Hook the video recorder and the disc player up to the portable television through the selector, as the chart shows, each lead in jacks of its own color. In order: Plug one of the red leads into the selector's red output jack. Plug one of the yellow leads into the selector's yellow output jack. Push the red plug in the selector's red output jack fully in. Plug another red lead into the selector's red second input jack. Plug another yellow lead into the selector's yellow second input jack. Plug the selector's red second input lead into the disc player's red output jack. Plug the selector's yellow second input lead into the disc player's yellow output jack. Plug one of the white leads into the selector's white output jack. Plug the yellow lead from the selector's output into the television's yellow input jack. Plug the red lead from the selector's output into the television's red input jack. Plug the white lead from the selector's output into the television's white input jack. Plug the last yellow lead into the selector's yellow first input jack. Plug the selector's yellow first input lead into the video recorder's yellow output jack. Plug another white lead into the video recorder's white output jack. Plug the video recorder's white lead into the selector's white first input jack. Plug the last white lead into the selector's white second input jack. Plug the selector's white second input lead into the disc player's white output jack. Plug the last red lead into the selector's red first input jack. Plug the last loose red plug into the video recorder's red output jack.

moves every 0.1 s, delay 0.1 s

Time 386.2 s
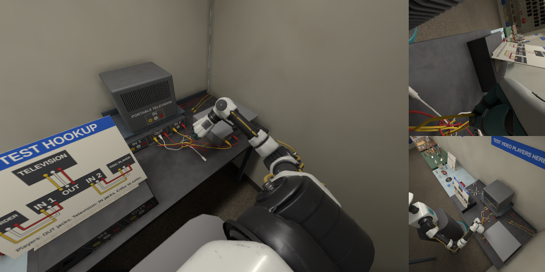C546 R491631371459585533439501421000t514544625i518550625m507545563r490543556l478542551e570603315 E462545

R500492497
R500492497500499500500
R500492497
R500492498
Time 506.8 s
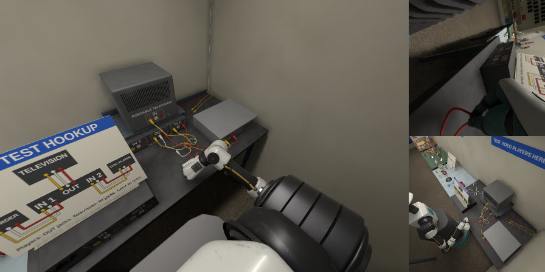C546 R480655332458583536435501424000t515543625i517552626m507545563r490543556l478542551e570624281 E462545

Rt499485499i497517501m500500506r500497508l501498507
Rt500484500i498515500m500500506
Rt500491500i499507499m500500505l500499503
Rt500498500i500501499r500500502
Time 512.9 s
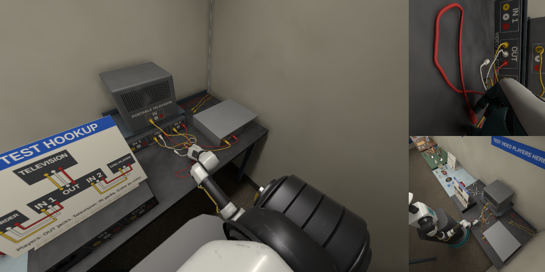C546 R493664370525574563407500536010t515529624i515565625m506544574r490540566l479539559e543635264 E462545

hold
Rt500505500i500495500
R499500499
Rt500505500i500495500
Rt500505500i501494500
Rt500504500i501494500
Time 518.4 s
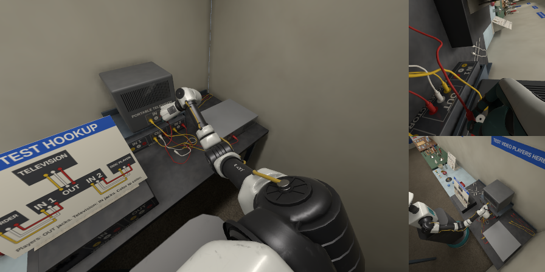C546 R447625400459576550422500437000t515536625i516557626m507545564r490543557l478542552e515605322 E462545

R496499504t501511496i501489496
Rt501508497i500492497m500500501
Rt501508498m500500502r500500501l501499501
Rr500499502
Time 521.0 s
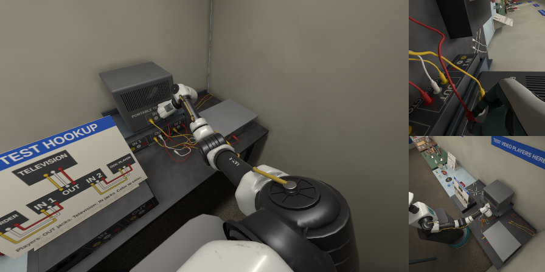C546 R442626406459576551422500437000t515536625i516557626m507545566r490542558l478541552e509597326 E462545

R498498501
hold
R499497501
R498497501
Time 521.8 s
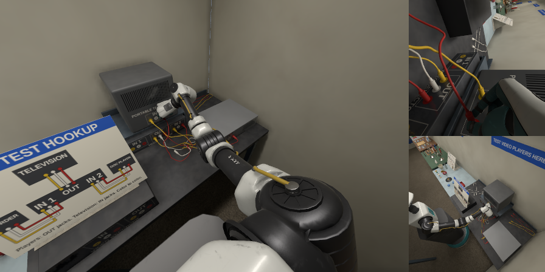C546 R441626407459576551422500437000t515536625i516557626m507545566r490542558l478541553e507595327 E462545

hold
Rt500510497r500501498
hold
Rm500500499
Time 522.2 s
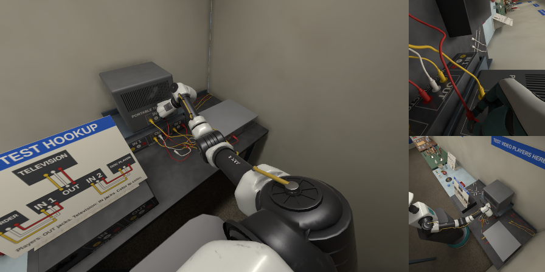C546 R441626407459576551422500437000t515537625i516558626m507545564r490543557l478541552e507595327 E462545

R500499499t500505499i501495499
Rt501500500i500501500m500500501r500500501
Rt500498500i500503500m500500501
Rt500496500i499504500
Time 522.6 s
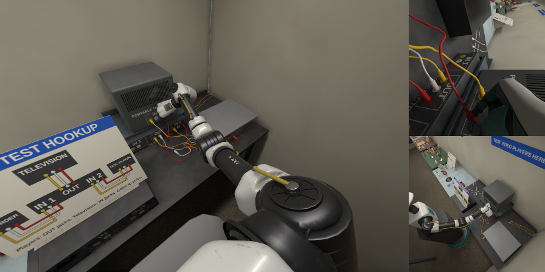C546 R442626407459576551422500437001t515536625i516558627m507545564r490543556l478541551e507595327 E462545

Rt500492499i499507499m500500502r500499502l500500501
Rt500495499i499505499m500501504l501497503
Ri500502499m499499506r500497504l501498505
Rm499500504r500498504l501499503
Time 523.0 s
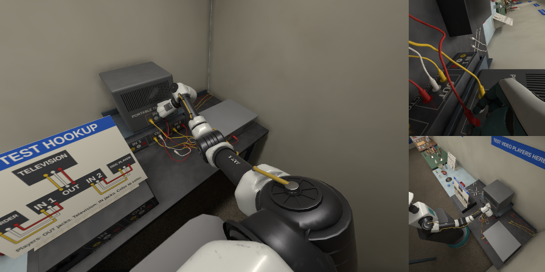C546 R442626407459576551422500437011t515529624i515565626m507545566r490542558l478540553e507595327 E462545

R500499497r500498504l501500503
R500500497m500500502r500500502l500500502
R501501497m500500502r500500502l500500502
R501501497m500500502r500500502l500500502
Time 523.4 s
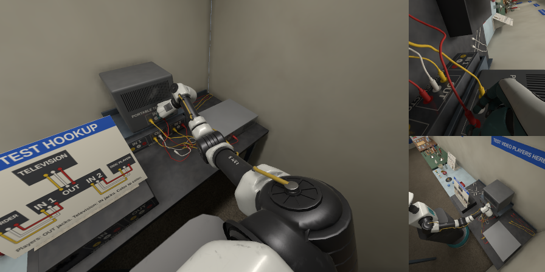C546 R442627407459576551422500437011t515529624i515565625m506545571r490540563l479539557e507596326 E462545

Rm500500502r500500502
hold
hold
Rm500499501
hold
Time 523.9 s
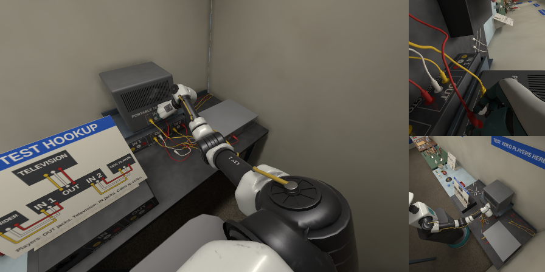C546 R442627406459576551422500437010t515529624i515565625m506544574r490540565l479539559e508596326 E462545

R501499498
R502500497
R502500497
hold
hold
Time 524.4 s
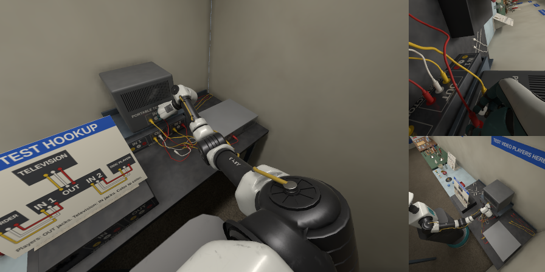C546 R442628406459576551422500437010t515529624i515565625m506543574r490540565l479539559e508597326 E462545

hold
Rt500504500i500496500
hold
Ri500495500
Rt500503500i501495500
Rt500503500i501495500
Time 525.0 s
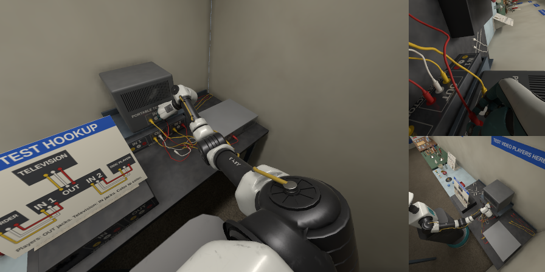C546 R442628406459576551422500437004t515533624i515560626m506543574r490540565l479539559e508597326 E462545

Ri500499500
Rt500501500i500497499
Rt500505498i501492497m500500499r500501499l500501499
Rt501510497i502487496m500500497r500500497l501500497
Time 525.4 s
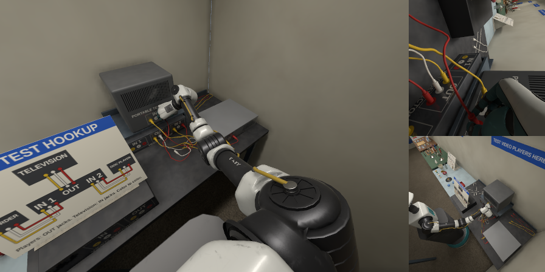C546 R442628406459576551422500437002t515534624i516559626m506543574r490540565l479539559e508597326 E462545

Rt501512496i502487496r500500497l501500497
Rm500500497r500500497l501500497
Rt501512496m500500497r500500497l500500498
Rm500500497r500500497l500500498
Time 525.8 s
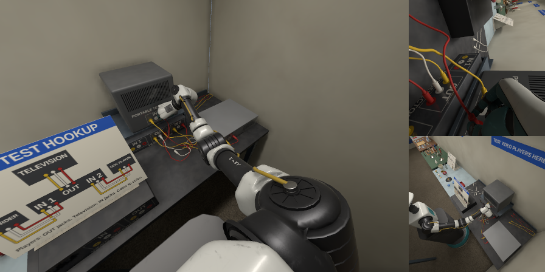C546 R442628406459576551422500437000t515535624i516557625m506544570r490540562l479539556e508597326 E462545

Rm500500497r500500497l500501498
hold
Rm500500497r500501498l500501498
hold
Rm500500497r500501498
Rr499501499l500501499
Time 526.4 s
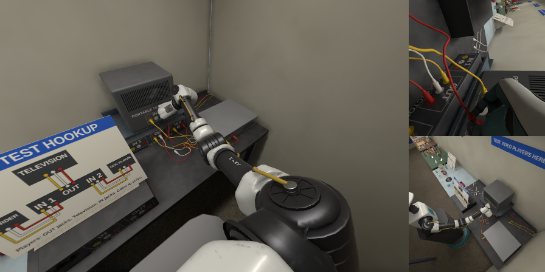C546 R442628406459576551422500437000t515535624i516557626m506544565r490541558l479540552e508597326 E462545

R500497499
R500496499m500501499r500501499l500501499
R499496499
R499497500
R498497500
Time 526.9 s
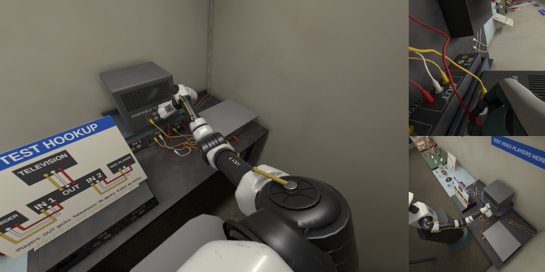C546 R442628406459576551422500437001t515535624i516557626m507545563r490542556l478542551e508597326 E462545

R498497501
R497497501
R500498498
hold
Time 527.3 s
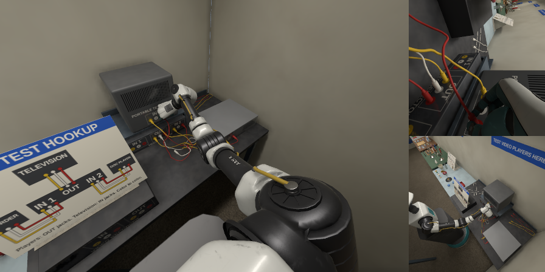C546 R442628407459576551422500437001t515535624i516557626m507545563r490542556l478542551e507596327 E462545

hold
hold
hold
hold
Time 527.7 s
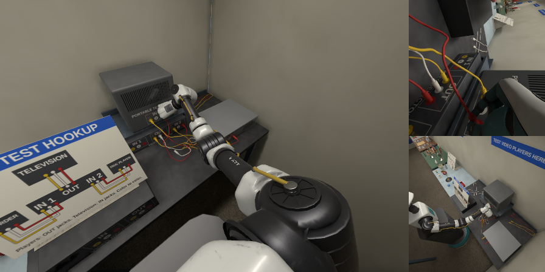C546 R442628406459576551422500437001t515535624i516557626m507545563r490542556l478542551e508597326 E462545

hold
R499497500
R499496501t503515495i503484494r499501500
R498496502t503516494i503483493
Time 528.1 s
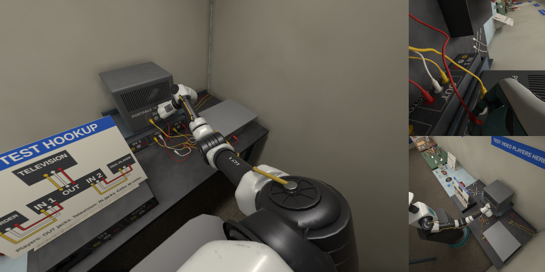C546 R442628406459576551422500437001t515535624i516557626m507545563r490542556l478542551e508596326 E462545

R497496502
R497497502
R497497503
hold
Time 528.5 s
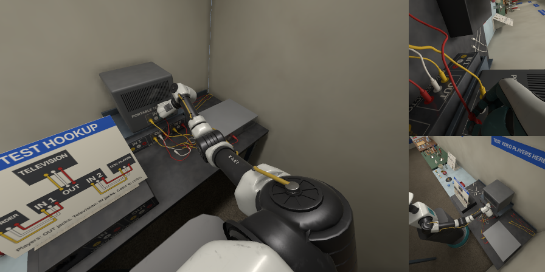C546 R441627407459576550422500437000t516535624i516557625m507545563r490543556l478542551e507595327 E462545

hold
hold
R497497502
hold
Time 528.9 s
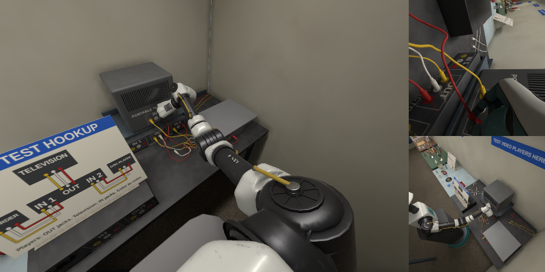C546 R441627408459576550422500437000t516535623i516557625m507545563r490543556l478542551e506594328 E462545

R496497503
R496497503
R496497503t499516494
hold
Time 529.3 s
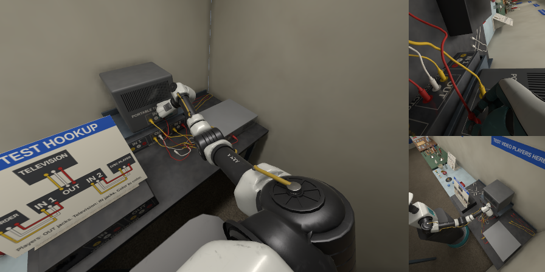C546 R440627408459576550422500437000t517535624i516557625m507545563r490543556l478542551e505593328 E462545

hold
R498497501
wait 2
R499497500
R500497499
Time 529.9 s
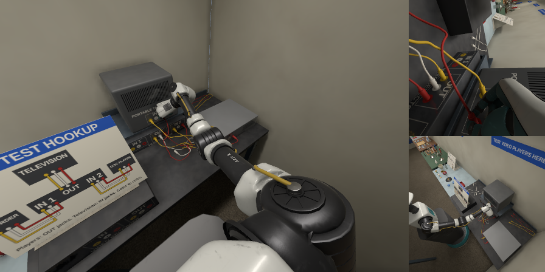C546 R440627408460576550422500437000t516535623i516557625m507545563r490543556l478542551e505592328 E462545

R501497498
R502497497
R502497496
R503497496
